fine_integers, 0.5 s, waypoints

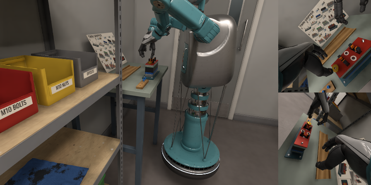R 410 -151 1016, 0 1 -100, 56 83 1, 52, tips 15 13 125, 24 80 125, 7 80 125. L 392 61 1002, 0 -1 -100, -95 30 -1, 46, tips 15 -16 125, 24 -77 125, 6 -77 125. Base. Camera 297 1230 1210, 11 -92 -37, -99 -13 3
41038,-15125,101644,-9250,-30016,-145,5201,1517,1333,12452,2360,8044,12521,657,8025,12540,39229,6105,100242,18583,-25297,141,4599,1524,-1642,12468,2383,-7735,12536,622,-7746,12494,0,0,0

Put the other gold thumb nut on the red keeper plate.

41063,-15118,101631,-9251,-30012,-139,5255,1503,1289,12453,2358,8064,12523,673,8081,12540,54896,7559,101681,19428,-24651,130,4633,1503,-1615,12471,2381,-7759,12536,617,-7760,12490,4,0,0
